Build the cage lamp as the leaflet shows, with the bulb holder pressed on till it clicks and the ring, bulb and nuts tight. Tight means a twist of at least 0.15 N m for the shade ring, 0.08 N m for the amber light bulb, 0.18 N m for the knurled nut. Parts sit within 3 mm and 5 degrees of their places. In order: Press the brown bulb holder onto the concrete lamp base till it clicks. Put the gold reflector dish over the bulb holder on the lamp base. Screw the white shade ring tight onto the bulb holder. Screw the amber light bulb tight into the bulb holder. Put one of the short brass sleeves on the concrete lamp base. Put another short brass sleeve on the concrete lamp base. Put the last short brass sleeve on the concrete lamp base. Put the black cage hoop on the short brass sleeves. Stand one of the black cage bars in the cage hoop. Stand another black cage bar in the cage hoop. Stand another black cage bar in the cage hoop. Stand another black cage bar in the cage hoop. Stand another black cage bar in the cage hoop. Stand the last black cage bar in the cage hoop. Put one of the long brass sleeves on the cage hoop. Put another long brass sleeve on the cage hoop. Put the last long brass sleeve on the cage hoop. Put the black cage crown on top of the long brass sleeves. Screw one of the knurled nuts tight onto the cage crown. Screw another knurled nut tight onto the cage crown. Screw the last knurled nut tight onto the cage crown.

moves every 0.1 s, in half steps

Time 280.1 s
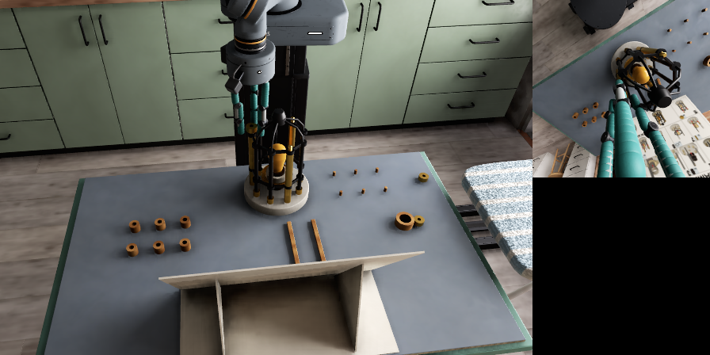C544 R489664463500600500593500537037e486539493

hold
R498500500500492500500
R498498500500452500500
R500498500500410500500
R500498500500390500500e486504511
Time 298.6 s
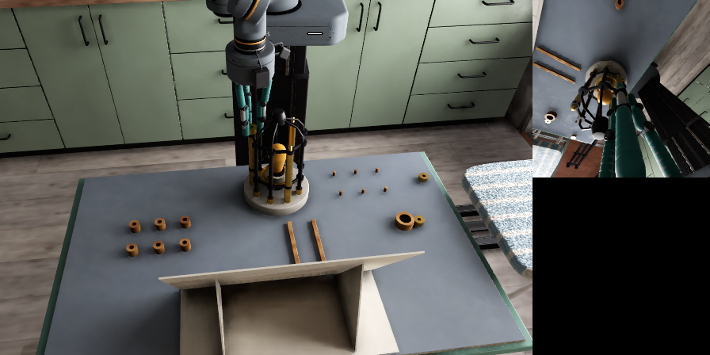C544 R489665464500600499403500525023e481542496

R502502498500616498500
R502502498500616500500
R502502498500616500500
R502502498500618500500
R500502498500618500500
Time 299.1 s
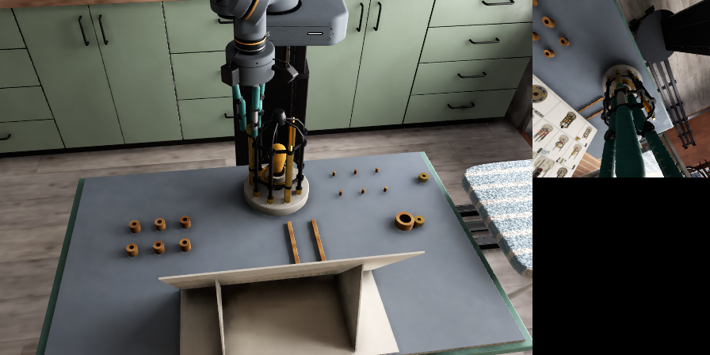C544 R489665464500600500468500595023e482541495

R500502498500616500500
R500502498500616500500
R500502500500618500500
R500502500500618500500
R500502500500616500500
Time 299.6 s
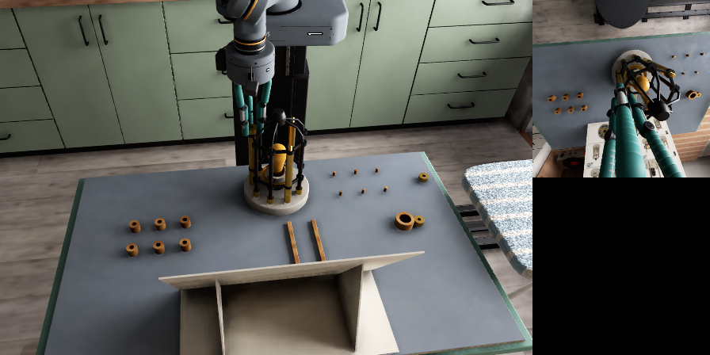C544 R489665464500600499577500564023e484540493

R500502500500608500500e502500498
R500502500500568500500
R500502500500524500500
hold
hold
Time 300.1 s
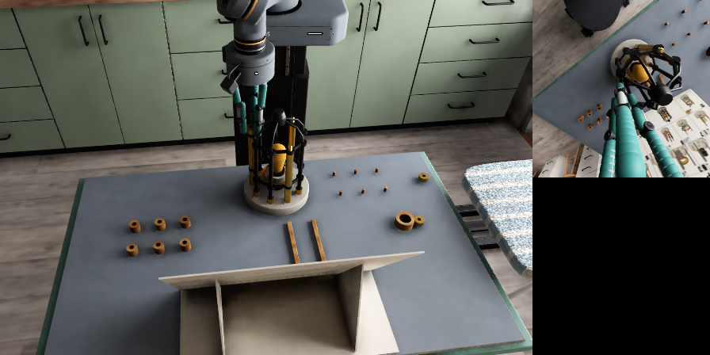C544 R489665464500600499596500527023e484540493

R500502500500500500514
R500502500500500500507
hold
hold
R500500500500490500500
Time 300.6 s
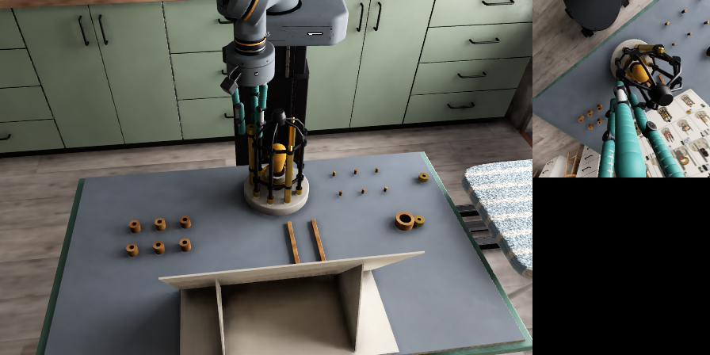C544 R489665464500600499596500528031e485540493

R500498500500452500500
R500498500500414500500
R500498500500394500500
R500500500500390500500
R498500500500390500500
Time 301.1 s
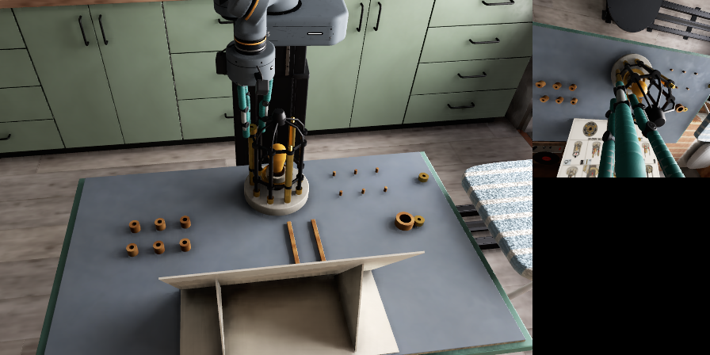C544 R489665464500600500542500591031e484541494

R500500500500390500500
R500500500500390498500
R500500500500390498500
R498500500500390500500
R500500500500390500500
